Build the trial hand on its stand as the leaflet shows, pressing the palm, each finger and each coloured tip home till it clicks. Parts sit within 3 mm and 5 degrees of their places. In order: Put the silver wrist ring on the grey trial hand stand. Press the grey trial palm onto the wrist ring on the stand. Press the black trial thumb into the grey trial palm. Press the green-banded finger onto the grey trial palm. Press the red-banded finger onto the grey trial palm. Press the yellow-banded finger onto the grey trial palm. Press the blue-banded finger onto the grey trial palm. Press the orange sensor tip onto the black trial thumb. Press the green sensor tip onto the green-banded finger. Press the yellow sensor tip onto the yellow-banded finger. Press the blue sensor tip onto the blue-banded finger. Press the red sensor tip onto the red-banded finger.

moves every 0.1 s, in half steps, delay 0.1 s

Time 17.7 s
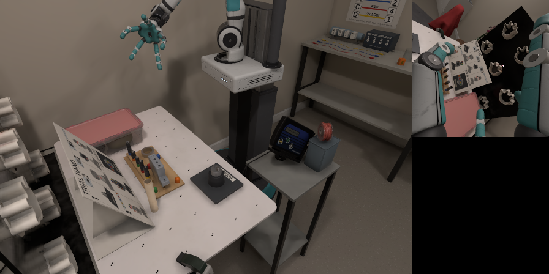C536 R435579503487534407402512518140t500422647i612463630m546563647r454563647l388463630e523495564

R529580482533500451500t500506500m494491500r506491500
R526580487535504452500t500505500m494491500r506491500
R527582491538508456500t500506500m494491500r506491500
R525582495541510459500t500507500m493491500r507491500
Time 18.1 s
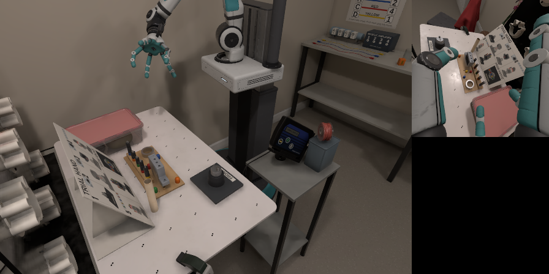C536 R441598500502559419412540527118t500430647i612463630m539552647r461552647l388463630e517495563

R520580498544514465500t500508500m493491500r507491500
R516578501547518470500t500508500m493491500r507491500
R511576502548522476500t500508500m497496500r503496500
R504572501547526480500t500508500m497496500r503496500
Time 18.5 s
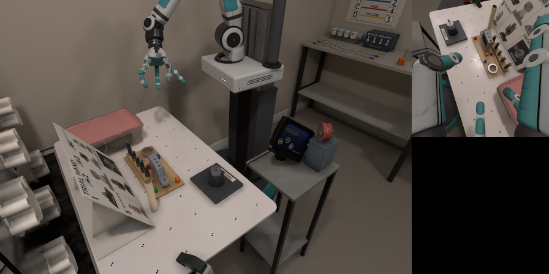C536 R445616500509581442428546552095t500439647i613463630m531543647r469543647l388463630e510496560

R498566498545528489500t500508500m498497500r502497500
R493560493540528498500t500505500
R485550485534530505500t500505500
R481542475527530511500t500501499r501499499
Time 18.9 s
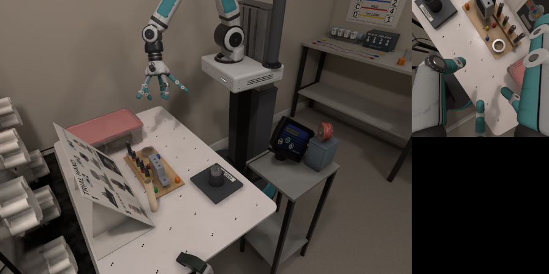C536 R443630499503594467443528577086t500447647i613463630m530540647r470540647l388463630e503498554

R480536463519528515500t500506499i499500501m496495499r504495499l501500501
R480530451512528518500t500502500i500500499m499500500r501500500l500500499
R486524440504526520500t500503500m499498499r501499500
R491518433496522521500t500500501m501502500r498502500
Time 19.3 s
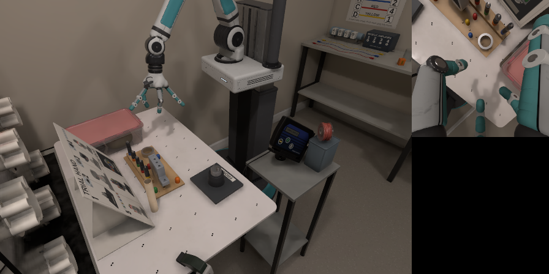C536 R438637488486597478458514589080t500451647i610464631m528539647r472539647l390464631e499500545

R498512437491516516500i504499496m501501500r499501500l496499496
R503506453492512510500i504499496l496499496
R502502477495506505500
R501498494t500500499i504499496
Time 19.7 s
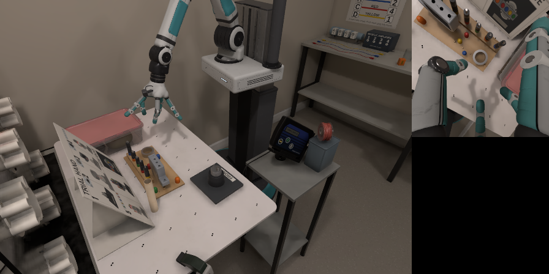C536 R437639478476594476464514592081t500451647i610464632m528539647r471539646l390464632e498502540

hold
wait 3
R501498504
R501496506
hold
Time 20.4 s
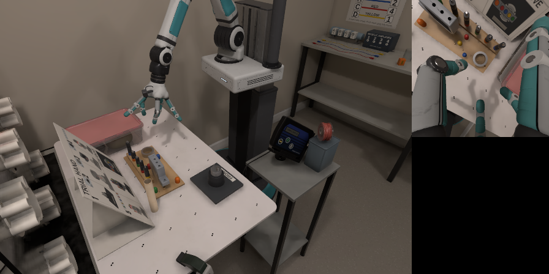C536 R437639478476594476464515592081t500451646i611464631m528539647r471539646l390465632e499502540

hold
hold
R487516488
R474534475
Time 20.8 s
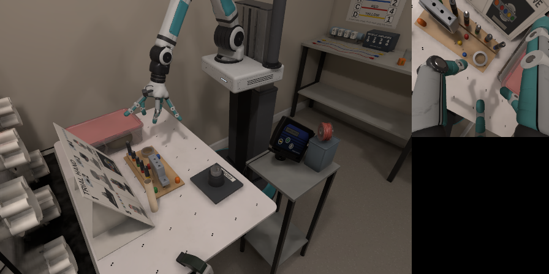C536 R437639478476594475464515592081t500451646i611464631m528539647r471539646l390465632e497503539

R464552464507500493500
R460558461513500485500
R465556468520500480500
R477554478524500477500
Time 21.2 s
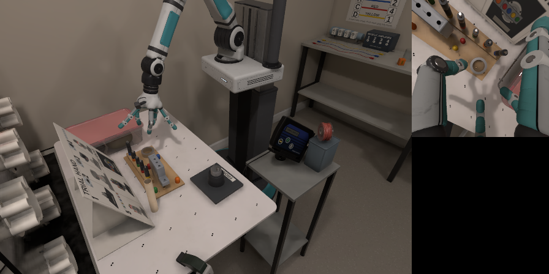C536 R430651470483597482465511593081t500451646i611464631m528539647r471539646l390465632e485513526

R487568488517500484500
R495582495509500492500
R500576500
R500556502
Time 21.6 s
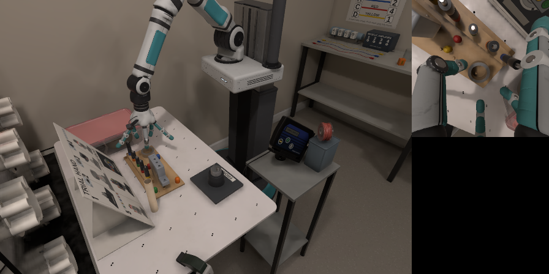C536 R427666467494600494466504594081t500451646i611464631m528539647r471539647l390465632e476526517

R501528504
hold
R500498502500500500500
hold
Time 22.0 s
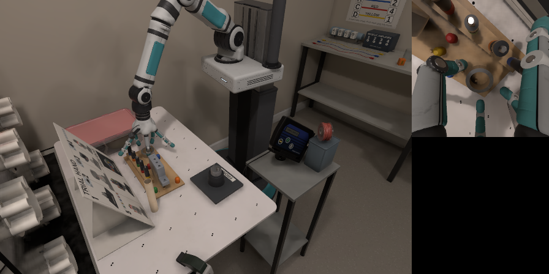C536 R427672467493600494466504594081t500451646i611464631m528539647r471539647l390465632e474528515

hold
hold
hold
R503502504t500503500i502499498m498497500r502497500l497499497
R503508504t500504500m497496500r503496500
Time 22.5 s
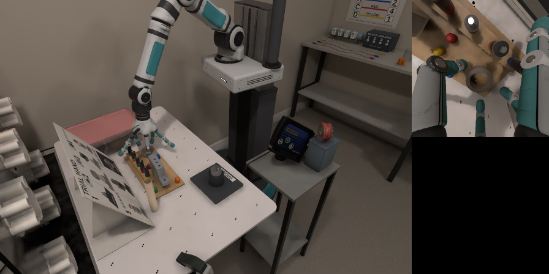C536 R427673467494600494466504594081t500451646i611464631m528539647r472539647l390465632e474528515

R500516502500502500500t500504500m497496500
R500518502t500504500m497496500r503496500
R500514502t500504500m497496500r503496500
R500508502t500504500m497496500r503496500
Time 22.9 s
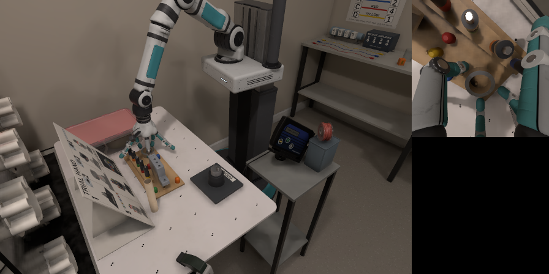C536 R427676467494600494467503594069t500456646i611464631m525534647r475534646l391465632e473531514

Rt500504500m497496500r503496500
R503500504t500504500m497496500r503496500
Rt500504500m497496500r503496500
Rt500504500m497496500r503496500
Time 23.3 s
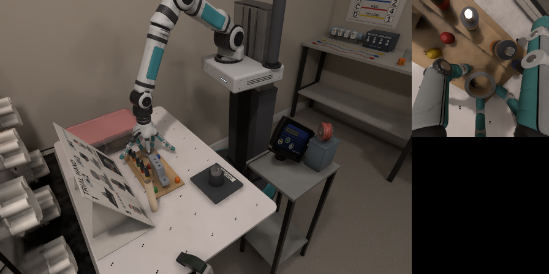C536 R427677467494600494467504594058t500461646i611464631m521530647r478530646l391465632e473531513

Rt500504500m497496500r503496500
Rt500504500m497496500r503496500
Rt500502499m498498499r502498499
Rt500508497i499500500m495493497r505494497l499500499
R500496502t500514494i496501503m492489494r508489494l502501502
R500474502t500516494i494502505m491488494r509488494l505501504
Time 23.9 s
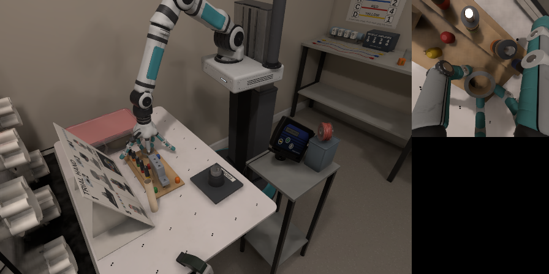C536 R427677467494600494467503594053t500464646i609464632m520527647r480527647l391465633e473531513

R500446502t500516494i495502504l506502505
R502418502498496500500i497501503m491489495l506502504
R508404498496494503500i498501501l505502504
R525408491490488510500i499500500
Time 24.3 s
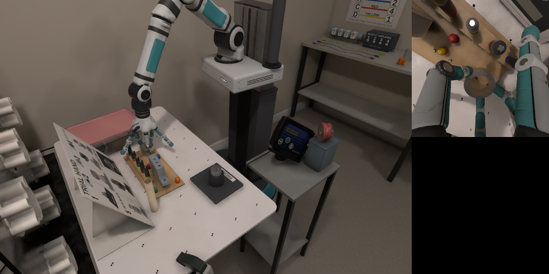C536 R428664467493600493465504594051t500465646i601467639m520526646r480527646l398467638e479521519

R543422481483484516500i498501501l505501503
R552442475478482521500i495502503l502500501
R552456473478480521500i494502504
R558462472479478518500l502501501
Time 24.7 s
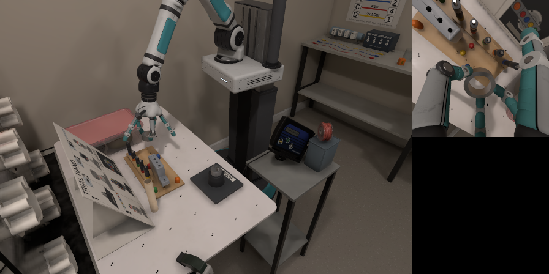C536 R436649462482596479453511588051t500465646i597469641m520526646r480527646l402468641e491510526

R563464469481474518500
R574466461488470513500
R583468455495466507500m490489495l503501502
R584470453501464506500
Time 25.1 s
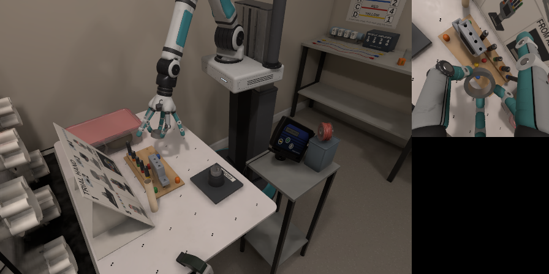C536 R451642454478591464435513575051t500465646i594470644m520526646r480527646l404469642e501505530

R584474453503462504500
R586480452503462504500
R586484452501464504500
R588490452503464504500
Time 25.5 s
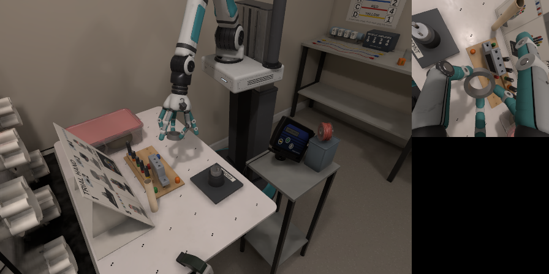C536 R469638443484591461417509555051t500465646i594470644m519526646r480527646l406470643e507504529

R586494452505464503500
R580498453512468500500
R571504459522472496500
R564510461527476493500
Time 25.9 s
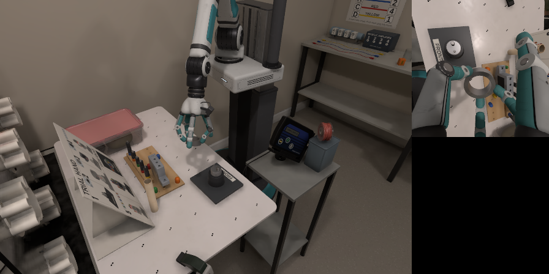C536 R487637432492593465406505533051t500465646i594470644m519526646r480527646l406470644e511506522

R558516464529480492500
R556528466529482494500
R551542471527482495500
R535548481518486496500
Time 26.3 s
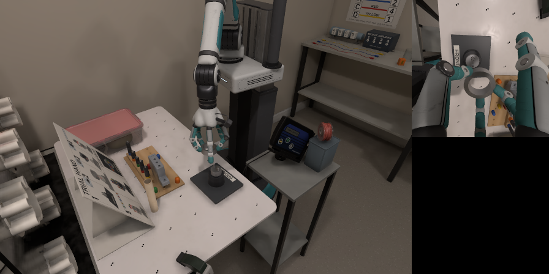C536 R500643425501599486402503519051t500465646i594470644m519526646r480527646l406470644e513515508

R516544491508490498500
R506524501
hold
hold
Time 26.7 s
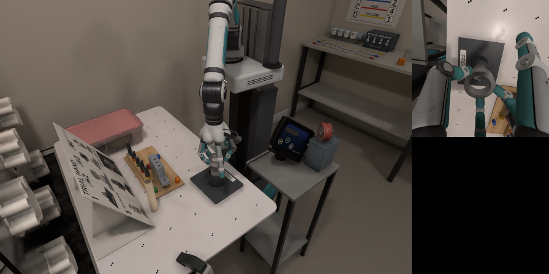C536 R503651423502600492401503513051t500465646i594470644m519526646r480527646l406470644e513520504

R500498502
R500500500
R498512500
R498526502
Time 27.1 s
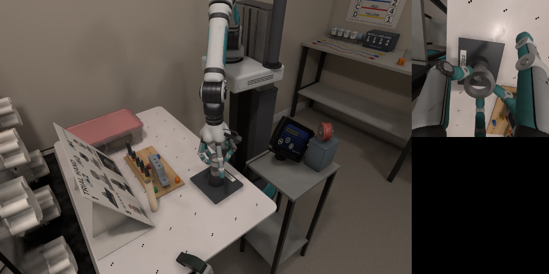C536 R503651423502600492401504514051t500465646i594470644m519526646r480527646l406470644e513520503

R498534502
R498532500r510489495
R498522500
R501514504
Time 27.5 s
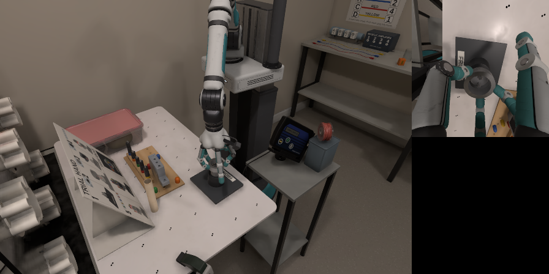C536 R503658422502600492401504514051t500465646i594470644m519526646r480527646l406470644e512524499

R501508504
R501508504
R500504502
hold
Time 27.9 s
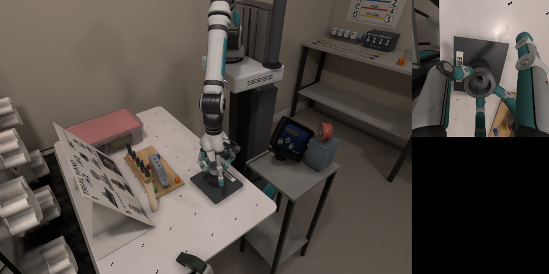C536 R503661422502600492401504514051t500465646i594470644m519527646r480527646l406470644e512525499

hold
R500506502
R500512502
R500516502
